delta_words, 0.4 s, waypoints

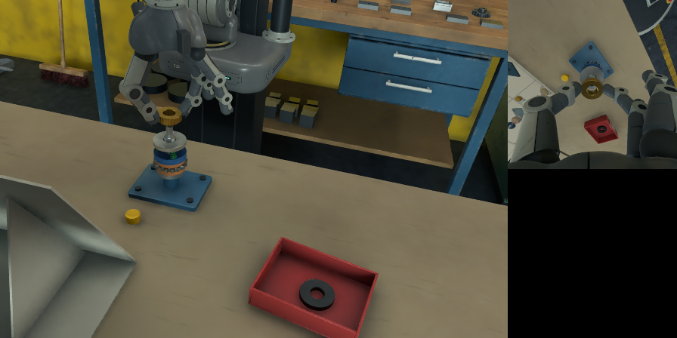R -112 395 697, 0 100 0, 82 0 57, 35, tips 0 -31 175, 30 94 176, 0 28 177, -30 95 176. Camera 565, 5 59 81, 100 -8 0

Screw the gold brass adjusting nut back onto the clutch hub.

R down 11 close 15t500519494i500500500m500471489r500500500
